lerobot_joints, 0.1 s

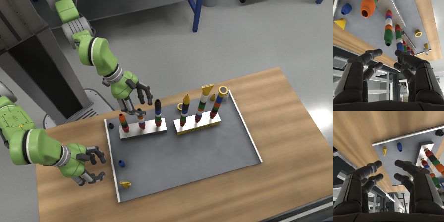R joints -4 10 61 46 152 125 7, 633 -87 220, 25 29 -92, -76 65 0, 29, tips 18 -22 146, 18 22 147, -18 22 146, -18 -22 146. L joints -13 -14 70 72 27 -125 -20, 578 156 250, 50 18 -85, -34 94 0, 28, tips 18 22 146, 18 -22 147, -18 -21 147, -18 22 146. Torso joints 763. Base. Camera 912 -56 992, -32 31 -89, 69 73 1
{"right_j1.pos": -4.4, "right_j2.pos": 10.4, "right_j3.pos": 61.1, "right_j4.pos": 45.8, "right_j5.pos": 152.2, "right_j6.pos": 125.0, "right_j7.pos": 6.6, "right_grip.pos": 23, "right_thumb_x.pos": 18.0, "right_thumb_y.pos": -22.2, "right_thumb_z.pos": 146.3, "right_index_x.pos": 18.4, "right_index_y.pos": 22.3, "right_index_z.pos": 146.5, "right_middle_x.pos": -18.4, "right_middle_y.pos": 21.6, "right_middle_z.pos": 146.2, "right_ring_x.pos": -18.4, "right_ring_y.pos": -21.6, "right_ring_z.pos": 146.2, "left_j1.pos": -13.2, "left_j2.pos": -14.0, "left_j3.pos": 70.3, "left_j4.pos": 72.1, "left_j5.pos": 26.9, "left_j6.pos": -125.1, "left_j7.pos": -20.3, "left_grip.pos": 22, "left_thumb_x.pos": 18.0, "left_thumb_y.pos": 22.0, "left_thumb_z.pos": 146.4, "left_index_x.pos": 18.4, "left_index_y.pos": -22.0, "left_index_z.pos": 146.6, "left_middle_x.pos": -18.4, "left_middle_y.pos": -21.4, "left_middle_z.pos": 146.7, "left_ring_x.pos": -18.4, "left_ring_y.pos": 21.7, "left_ring_z.pos": 146.4, "t1.pos": 763.3, "forward.pos": 0.0, "left.pos": 0.0, "turn_left.pos": 0.0}

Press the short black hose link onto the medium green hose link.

{"right_j1.pos": -4.4, "right_j2.pos": 10.4, "right_j3.pos": 61.2, "right_j4.pos": 45.8, "right_j5.pos": 152.2, "right_j6.pos": 125.0, "right_j7.pos": 6.6, "right_grip.pos": 23, "right_thumb_x.pos": 18.0, "right_thumb_y.pos": -22.6, "right_thumb_z.pos": 146.1, "right_index_x.pos": 18.4, "right_index_y.pos": 22.2, "right_index_z.pos": 146.6, "right_middle_x.pos": -18.4, "right_middle_y.pos": 21.0, "right_middle_z.pos": 146.0, "right_ring_x.pos": -18.4, "right_ring_y.pos": -21.7, "right_ring_z.pos": 146.1, "left_j1.pos": -13.3, "left_j2.pos": -11.9, "left_j3.pos": 78.6, "left_j4.pos": 66.2, "left_j5.pos": 33.0, "left_j6.pos": -136.2, "left_j7.pos": -12.5, "left_grip.pos": 22, "left_thumb_x.pos": 18.0, "left_thumb_y.pos": 22.6, "left_thumb_z.pos": 146.2, "left_index_x.pos": 18.4, "left_index_y.pos": -21.6, "left_index_z.pos": 146.8, "left_middle_x.pos": -18.4, "left_middle_y.pos": -21.7, "left_middle_z.pos": 146.8, "left_ring_x.pos": -18.4, "left_ring_y.pos": 21.4, "left_ring_z.pos": 146.6, "t1.pos": 763.3, "forward.pos": 0.1, "left.pos": 0.0, "turn_left.pos": 0.0}
